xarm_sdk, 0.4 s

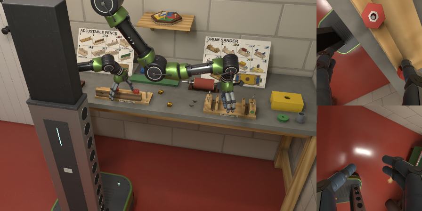R 99 -782 201, -31 -18 -93, -88 -32 35, 50, tips 0 -34 145, 12 33 147, -12 33 147. L 274 -176 90, 0 0 -100, 76 -65 0, 126, tips 0 73 146, 12 -74 147, -12 -74 147. Base. Camera -1150 -706 1102, 79 17 -59, 21 -98 -1
right.set_servo_cartesian([98.5, -782.4, 200.6, 159.2, -3.3, -68.6])
right.set_gripper_position(340)
right.move_thumb(0.0, -34.4, 145.3)
right.move_index(11.5, 33.0, 146.5)
right.move_middle(-11.5, 33.3, 146.7)
left.set_servo_cartesian([273.8, -175.6, 89.7, -179.8, -0.2, 49.4])
left.set_gripper_position(850)
left.move_thumb(0.0, 73.4, 146.4)
left.move_index(11.5, -74.3, 146.9)
left.move_middle(-11.5, -74.4, 146.8)
base.move(0.0, 0.0, 0.0)

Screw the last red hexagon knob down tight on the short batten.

right.set_servo_cartesian([98.3, -784.1, 199.4, 159.3, -3.2, -68.6])
right.set_gripper_position(341)
right.move_thumb(0.0, -34.5, 145.3)
right.move_index(11.5, 33.1, 146.5)
right.move_middle(-11.5, 33.3, 146.6)
left.set_servo_cartesian([279.0, -203.8, 89.6, -180.0, -0.4, 49.6])
left.move_thumb(0.0, 80.7, 143.3)
left.move_index(11.5, -74.2, 147.0)
left.move_middle(-11.5, -73.6, 147.1)
